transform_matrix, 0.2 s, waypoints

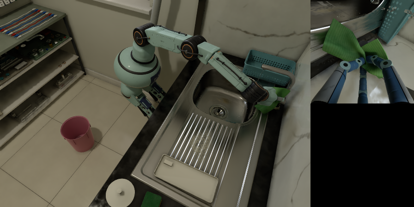R 749 -71 927, 47 67 -58, 33 47 82, 6, tips 0 -1 146, 11 11 148, -13 11 142. Base. Camera 543 -958 1714, -31 56 -77, 88 47 -1
matrix: -0.817 0.331 0.472 0.749 0.577 0.472 0.667 -0.071 -0.002 0.817 -0.577 0.927; gripper: 0.006; thumb: 0.000 -0.001 0.146; index: 0.011 0.011 0.148; middle: -0.013 0.011 0.142
base: 0.000 0.000 0.000

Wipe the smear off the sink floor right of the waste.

matrix: -0.817 0.331 0.472 0.748 0.576 0.471 0.667 -0.066 -0.001 0.817 -0.576 0.929; gripper: 0.014; thumb: 0.000 0.023 0.130; index: -0.019 -0.011 0.123; middle: 0.000 0.000 0.132
